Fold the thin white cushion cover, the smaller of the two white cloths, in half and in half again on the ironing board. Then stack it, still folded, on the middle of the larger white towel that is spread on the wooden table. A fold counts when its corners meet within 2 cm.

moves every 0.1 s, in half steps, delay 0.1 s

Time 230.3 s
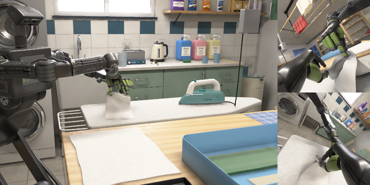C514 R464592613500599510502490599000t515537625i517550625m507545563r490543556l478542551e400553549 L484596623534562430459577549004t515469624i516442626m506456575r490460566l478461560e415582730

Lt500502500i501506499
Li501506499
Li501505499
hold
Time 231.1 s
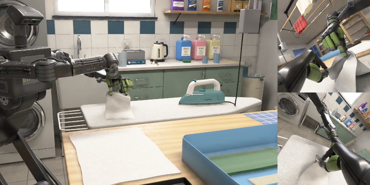C514 R464592613500599510502490599000t515537625i517550625m507545563r490543556l478542551e400553549 L484596623534562430459577549000t515467624i517452625m506456574r490460566l478461560e415582730

L496498499t501494499i501507498m499500500r500499500
Lt501487495i502514494m500500497r500500497l500500498
Lt502480492i504522490
L496498501t502477492m500500497r500500497l501500497
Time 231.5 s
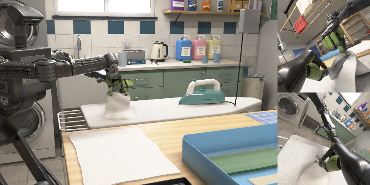C514 R464592613500599510502490599000t515537625i517550625m507545563r490543556l478542551e400553549 L484596623534563430459577549000t515467625i519453624m506456573r490459565l479461559e415582730

Lm500500497r500500497l501499497
L496500501m500500497
L496502501m500500497r500500497l500500498
L493502503m500500497r500499497l500500498
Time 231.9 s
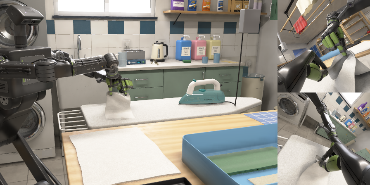C514 R464592613500599510502490599000t515537625i517550625m507545563r490543556l478542551e400553549 L484596623534562430459577549000t514466625i518454624m506456569r490460561l479460556e415582730

L495502503m500500497l500500498
L496502501m500500497r500499497l500499498
L496502501m500500497l500499498
L494500501r500499498
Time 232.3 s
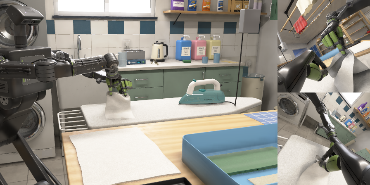C514 R464592613500599510502490599000t515537625i517550625m507545563r490543556l478542551e400553549 L483597624534563430459577549000t513466625i517453624m506456566r490459558l479460553e413583731

Lm500499498l500499498
Lr500499499
L498498500m500499499r500499499
hold
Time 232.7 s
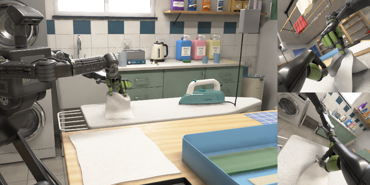C514 R464592613500599510502490599000t515537625i517550625m507545563r490543556l478542551e400553549 L483598624534562430459577549000t513466625i517453624m506456563r490458556l478459551e413584731

hold
hold
Li504520490r499499500
hold
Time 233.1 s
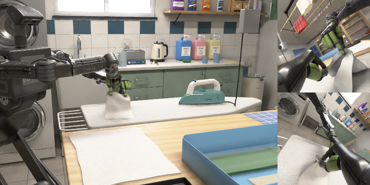C514 R464592613500599510502490599000t515537625i517550625m507545563r490543556l478542551e400553550 L483598625534562430459577549000t513466625i517453624m506455563r490457556l478458551e413584731

hold
hold
hold
hold
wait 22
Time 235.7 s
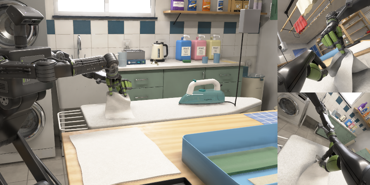C514 R464592613500599510502490599000t515537625i517550625m507545563r490543556l478542551e400553550 L483598625534562430459577549000t513466625i517453624m506455563r489457556l478458551e413584731

hold
hold
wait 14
R496498497501500496500 L502496492507508503500
R494498497501498494500 L504494489517514509500
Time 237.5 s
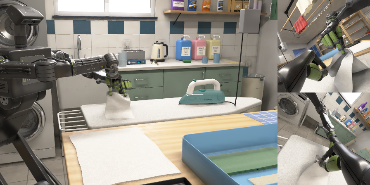C514 R464592613500599510502490599000t515537625i517550625m507545563r490543556l478542551e400553549 L483598625534562430459577549000t514466625i517453624m506455563r489457556l478458551e413584731

R495498495499498494500 L508490491520514510500e544430494
R495498495499498494500 L507490493519514510500
R494496497500498492500 L507492493519516510500
R494496497502498490500 L508492489522520512500e534488474
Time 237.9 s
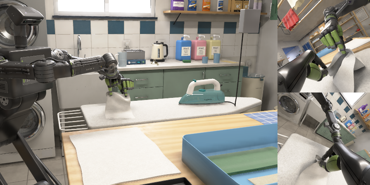C514 R464592612505599510500490600000t515537625i517550625m507545563r490543556l478542551e399553547 L484598623522573435460567562000t514466625i517453624m506455563r489457556l478458551e421571730

R495498495502498490500 L511492486528522515500
R497500493500498490500 L512492482530522516500
R495500493500498490500 L510494481530522514500
R496502491502498490500 L508494481531522510500
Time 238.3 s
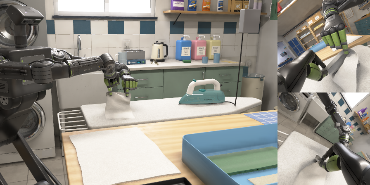C514 R463592612512599511498490599000t514537625i517550625m507545563r490543556l478542551e398554543 L486597621504586448465550579000t514466625i517453624m506455563r489457556l478458551e429569722

R496502489502498490500 L508494479529520506500
R496504489502498490500 L506496477530520504500
R496506487502496490500 L505500474532520504500
R499508485504496491500 L505502473532520504500
